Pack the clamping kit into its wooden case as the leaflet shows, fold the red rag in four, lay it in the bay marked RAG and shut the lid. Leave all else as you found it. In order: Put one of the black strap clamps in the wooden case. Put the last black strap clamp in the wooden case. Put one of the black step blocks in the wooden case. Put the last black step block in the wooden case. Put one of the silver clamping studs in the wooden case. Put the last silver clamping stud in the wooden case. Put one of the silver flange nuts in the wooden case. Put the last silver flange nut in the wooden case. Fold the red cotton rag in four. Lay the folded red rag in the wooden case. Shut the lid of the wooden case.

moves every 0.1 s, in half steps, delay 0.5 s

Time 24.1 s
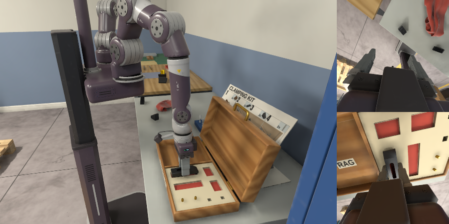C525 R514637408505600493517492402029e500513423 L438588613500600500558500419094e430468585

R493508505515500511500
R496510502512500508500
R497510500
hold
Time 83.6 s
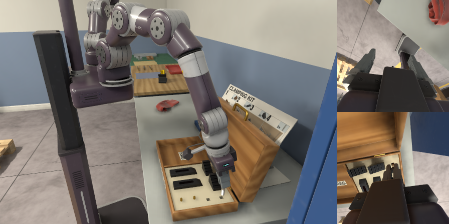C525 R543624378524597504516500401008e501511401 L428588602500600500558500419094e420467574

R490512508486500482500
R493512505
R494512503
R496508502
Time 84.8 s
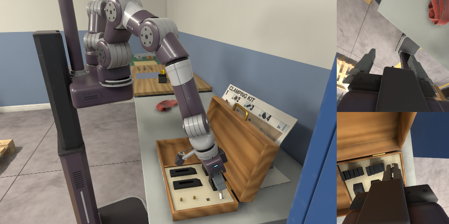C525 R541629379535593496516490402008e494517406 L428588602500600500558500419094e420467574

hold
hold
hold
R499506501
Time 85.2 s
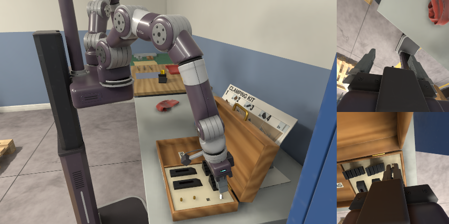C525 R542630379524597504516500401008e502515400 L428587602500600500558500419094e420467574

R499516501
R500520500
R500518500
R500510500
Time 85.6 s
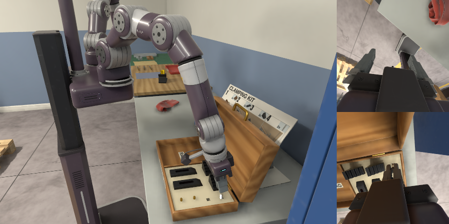C525 R542629379524597503516499401008e502515400 L428588602500600500558500419094e420467574

hold
hold
hold
hold
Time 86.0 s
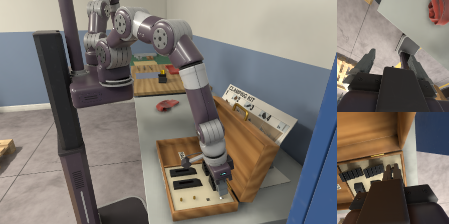C525 R542633379524597504516500401008e503519399 L428588602500600500558500419094e420467574

Re490510508 Le500502500
Re485516514 Le501500499
R499500501500500500520e484516515 Le500500500
Re489510509
hold
R494482500
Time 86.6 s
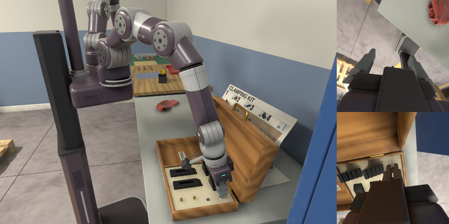C525 R542633379524597504516500401008e502519400 L428588602500600500558500419094e420467574

R489458498
R484448515500500503500
R482456543500500508500
R484470574498500514500
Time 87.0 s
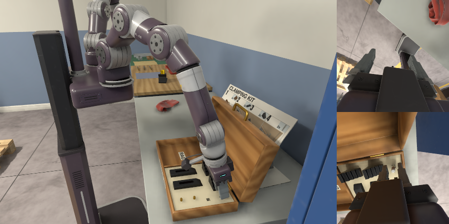C525 R543634379524597504516500401028e500522402 L428588602500600500558500419094e420467574

R485484594497500519500
R487492607498500517500
R487496610499500513500
R489494611500498508500
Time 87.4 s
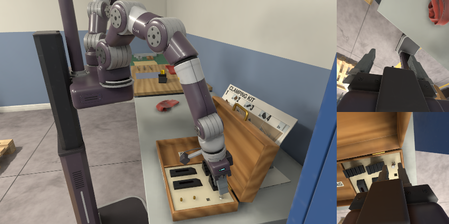C525 R540626381523597503516500401028e498512405 L428588602500600500558500419094e420467574

R489494611500498506500
R489494611500500506500
R489494611
R490494610502500504500
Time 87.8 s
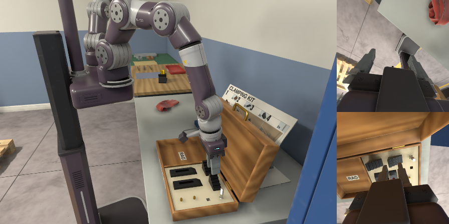C525 R537623400512599501516499401028e504505417 L428588602500600500558500419094e420467574

R490494610502500504500e511490577
R490494610500498503500e504494582
R490494610500498503500
R489494611502500504500
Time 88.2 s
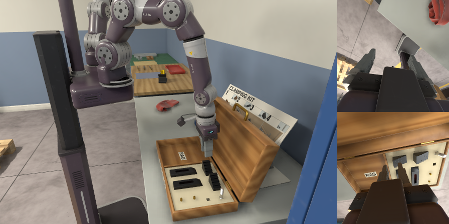C525 R535622423508600501516499401028e508500431 L428588602500600500558500419094e420467574

R489494611502500504500
R493494612502500504500
R497496611502500504500
R504496609502500504500
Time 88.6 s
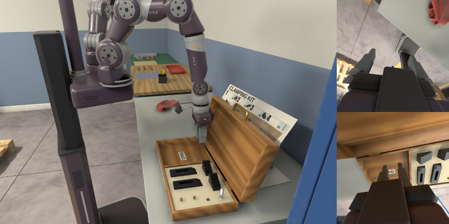C525 R533621446506600500517499401028e510498448 L428588602500600500558500419094e420467574

R514496607
R522496606501498501500
R528496603
R532496605501500501500
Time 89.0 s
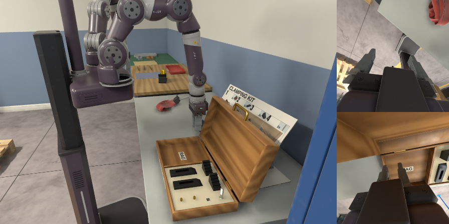C525 R531620469503600500516499401028e508498465 L428588602500600500558500419094e420467574

R536496603
R536496603
R536498600
R526498575
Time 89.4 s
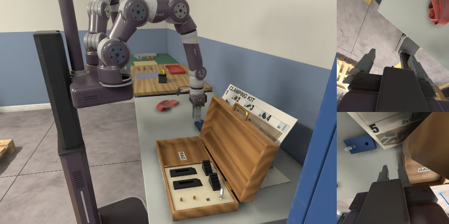C525 R535620491501600499517499401028e507502479 L428588602500600500558500419094e420467574

R513498536503500500500
R503498508
hold
hold
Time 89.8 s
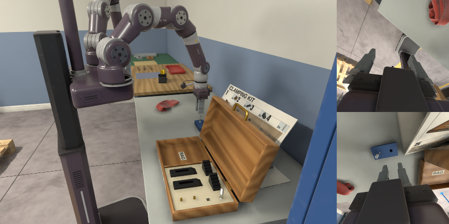C525 R543619516500600499517499401028e508509489 L428588602500600500558500419094e420467574

hold
R500504500
R496536502
R493568502
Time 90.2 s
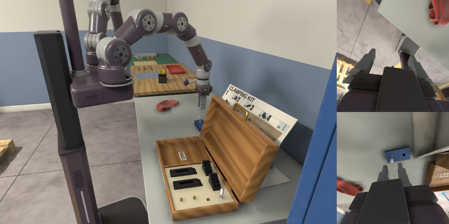C525 R545619521500600500517500401028e508512491 L427588602500600500558500419094e420467574

R493574499
R496560499
R497536497
R499514499
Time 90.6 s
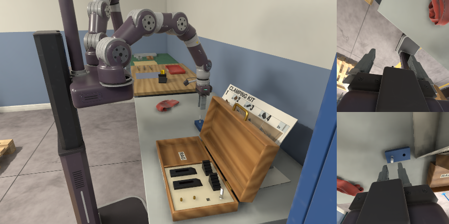C525 R545622521500600500517500401028e508514492 L427588602500600500558500419094e420467574

hold
hold
hold
R500498497500500500472
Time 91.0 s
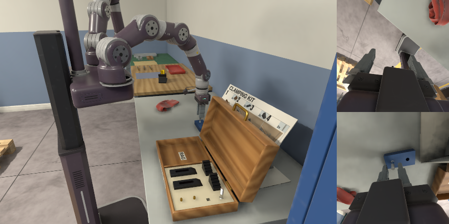C525 R544634521500600500517500401028e510524494 L428588602500600500558500419094e420467574

hold
hold
hold
hold
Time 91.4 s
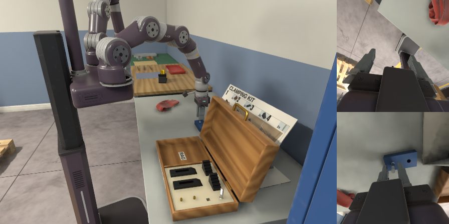C525 R544635521500600500517500401028e510525494 L427588602500600500558500419094e420467574

hold
R499472499
R500444497
R500418497
R497410492
R488426468
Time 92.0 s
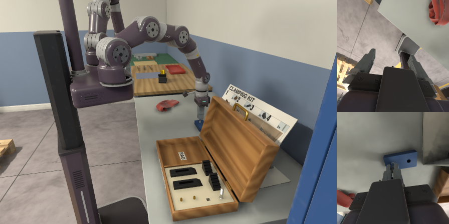C525 R544635521500600500517500401008e510525494 L427588602500600500558500419094e420467574

R481454440
R477478415
R472492399
R468500393
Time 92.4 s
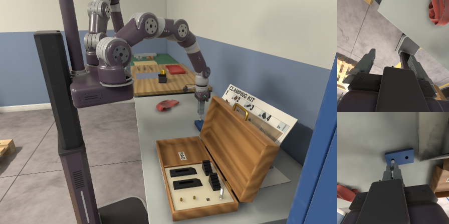C525 R544622521501600500517500401008e508512492 L428588602500600500558500419094e420467574

R466502391
R469502391499500501500
R473502389
R479502389
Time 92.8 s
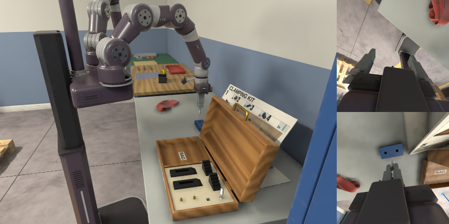C525 R540614508501600501517500401008e506501483 L427588602500600500558500419094e420467574

R483502390
R490502389
R494502387
R494502387
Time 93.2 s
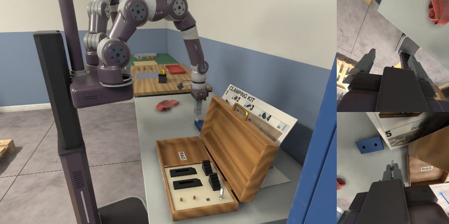C525 R534615486500600501517501401008e506496471 L427588602500600500558500419094e420467574

R496502388
R496502388
R497502387
R497502387
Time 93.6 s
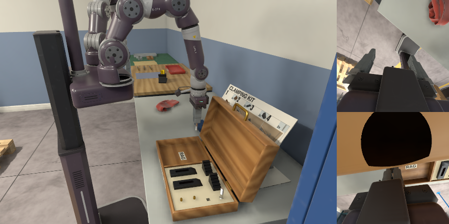C525 R532615464500600501517501401008e508494456 L428588602500600500558500419094e420467574

R496502388
R496502388
R497500387500500500500
R497502387
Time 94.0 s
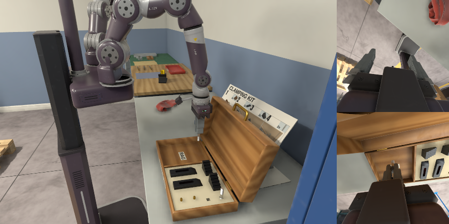C525 R532616441500600501517501401008e508494440 L428588602500600500558500419094e420467574

R496502388
R496502388
R496502388
R496502388
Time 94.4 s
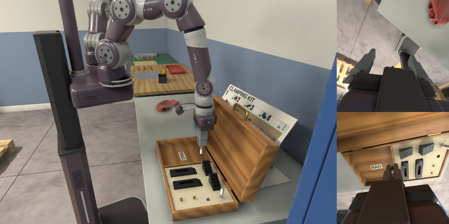C525 R531617418500600501517500401008e506496424 L428588602500600500558500419094e420467574

R496506394
R498524425
R498540460
R498532487
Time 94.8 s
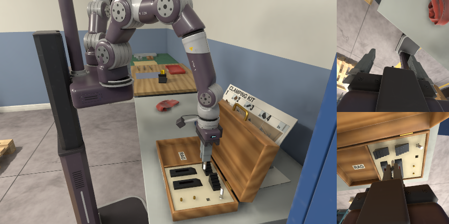C525 R531617395500600501517501401008e503501411 L428588602500600500558500419094e420467574

R498514496
hold
hold
hold
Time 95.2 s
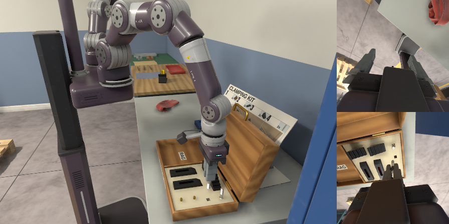C525 R531621377500600501517501401008e502508402 L427588602500600500558500419094e420467574

hold
hold
R499498501
hold
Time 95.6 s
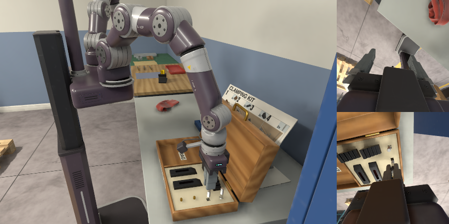C525 R531624376500600500517500401008e502510401 L428588602500600500558500419094e420467574

R497498503
hold
R499498501
hold
R499502501497500494500
R497508503492500488500
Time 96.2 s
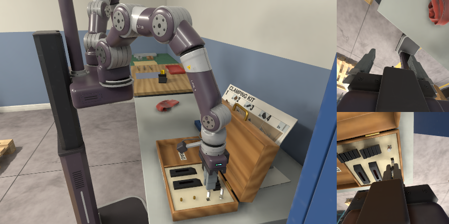C525 R531624376500600500517500401008e502510401 L428588602500600500558500419094e420467574

R496512504488500484500
R496514504486500482500
R496514504489500485500
R497512503
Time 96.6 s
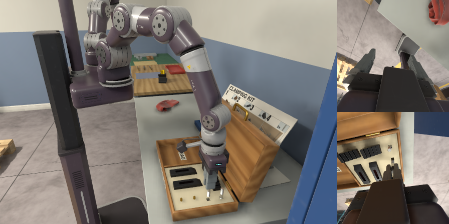C525 R531624376501600499517499401008e502510401 L428588602500600500558500419094e420467574

R499508501
R494504503
R493504505
R493504505502500504500
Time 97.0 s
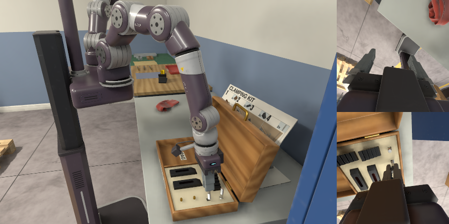C525 R530628377513599491516489402008e500510402 L428588602500600500558500419094e420467574

R499502501509500511500
R504504498517500520500
R506504497517500523500
hold
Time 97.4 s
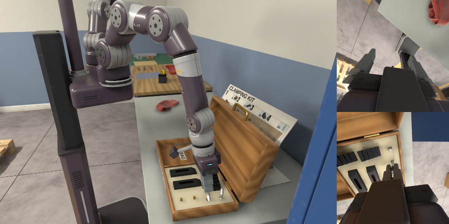C525 R530629378514599491516488402008e500510402 L427588602500600500558500419094e420467574

R499498501
hold
hold
R499506501
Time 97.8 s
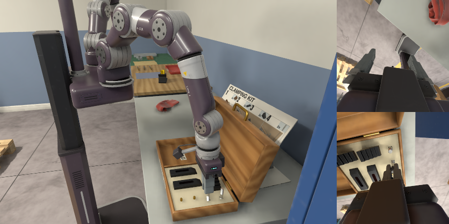C525 R531629377501600499517499401008e503514401 L428588602500600500558500419094e420467574

R499516501
R500520500
R500518500
R500510500
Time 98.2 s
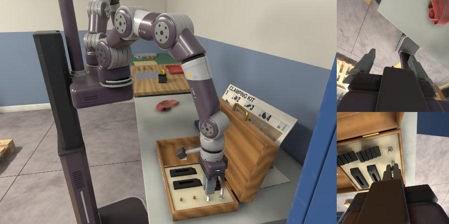C525 R531629377500600499517499401008e503514401 L428588602500600500558500419094e420467574

hold
hold
hold
R499500501500500500520
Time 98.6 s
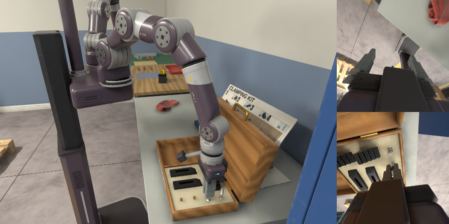C525 R531633377500600500517500401008e504518400 L428588602500600500558500419094e420467574

R499496501
R500474500
R499452504
R493444529
R485450559
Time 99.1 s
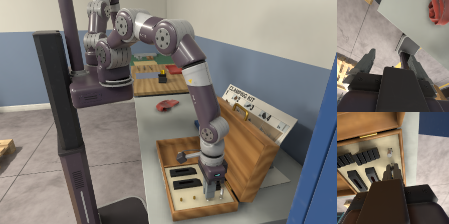C525 R531633377500600500517500401008e504518400 L427588602500600500558500419094e420467574

R482462583
R478470599501502501500
R477472606
R477472606
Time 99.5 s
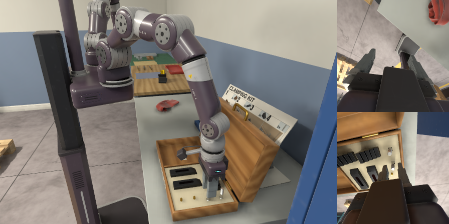C525 R531626379501600499517499401028e503510402 L428587602500600500558500419094e420467574

R477474606
R476474605
R476474605
R477474606
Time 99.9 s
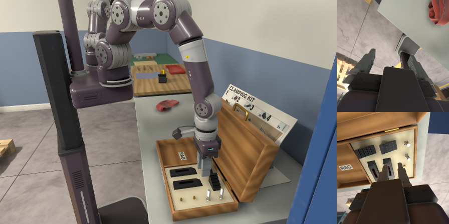C525 R527619398500600499516499401028e503499413 L428588602500600500558500419094e420467574

R477476606
R478476599
R485484562
R494494524
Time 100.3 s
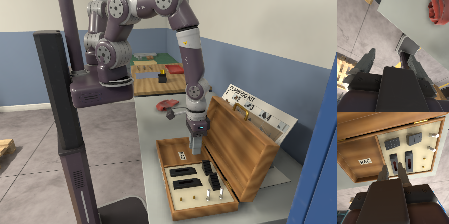C525 R522614417501600499516499401028e502491427 L428588602500600500558500419094e420467574

hold
hold
hold
R497498500
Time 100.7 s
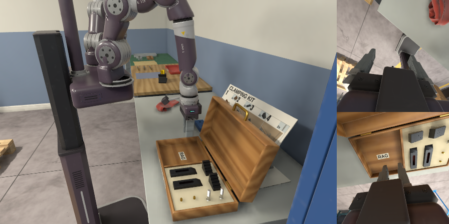C525 R518610438501600499516499401028e500486441 L428588602500600500558500419094e420467574

B502502500
B507508500
B515516500
B523524500
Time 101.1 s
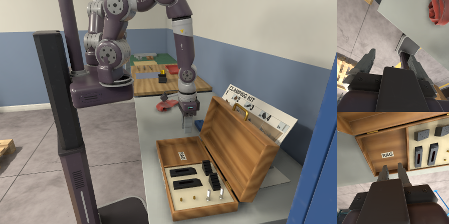C525 R518609439500600500516500401028e500486441 L428588602500600500558500419094e420467574

B531532500
B537539500
B542545500
B545548501
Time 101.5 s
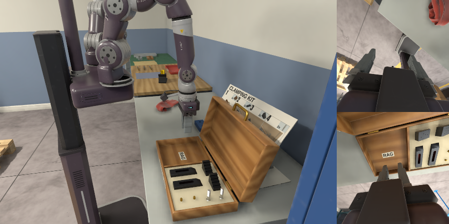C525 R518609441500600501516501401028e501486445 L428587604500600500558500419094e422467578

B547549501
B546549500
B545548500
B542544500
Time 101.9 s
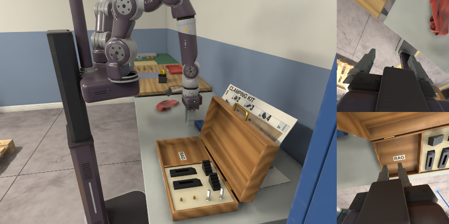C525 R524609460500600500516500401028e508486465 L434588623500600500558500419094e428467599

B538540500
B532534500
B524526500
B517517500
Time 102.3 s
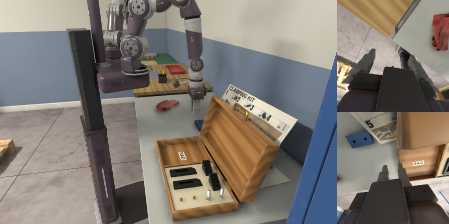C525 R533609487500600500516500401028e516486492 L443588650500600500558500419094e437467625

B509509500
hold
hold
hold
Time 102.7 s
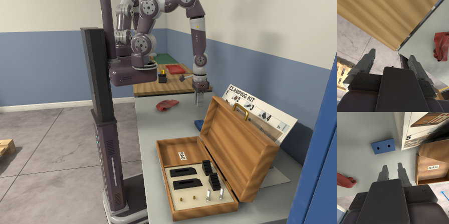C525 R540609509500600500516500401028e522486511 L450588672500600499558500419094e443467644

hold
hold
R524510533
R547520561
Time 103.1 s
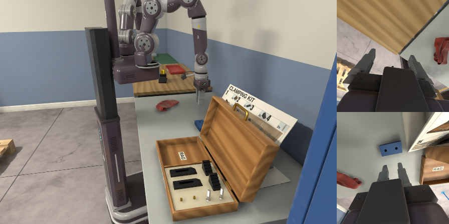C525 R541609512500600500516500401028e524486514 L451588675500600500558500419094e444467647

R558524576499500501500
R562524580500502500500
R562526580
R561526579
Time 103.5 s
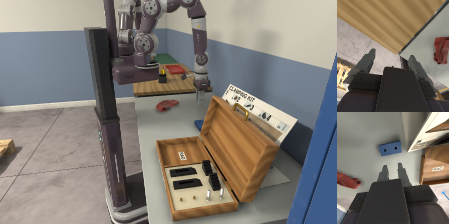C525 R542609513500600500516500401028e525487516 L451588675500600500558500419094e444467647

R561526579501500499500
R562524580
R562524580
R561524579
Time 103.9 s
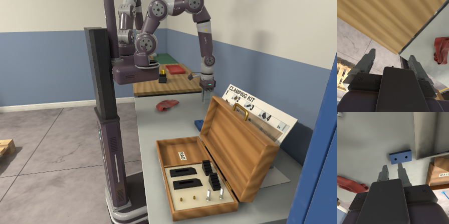C525 R554615529499600499515499401028e532494528 L451588675500600500558500419094e444467647

R559526578501502499500
R559526578
R556528572
R549528563
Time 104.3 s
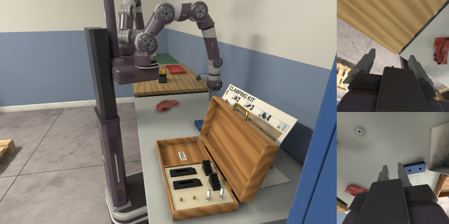C525 R567620546499600499515499401028e538503539 L451588675500600500558500419094e444467647

R529518537
R512506514
hold
hold
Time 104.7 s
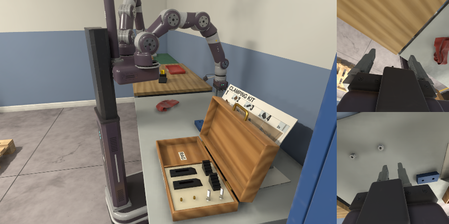C525 R580626562499600499514499401028e542516548 L451588675500600500558500419094e444467647

hold
hold
hold
hold
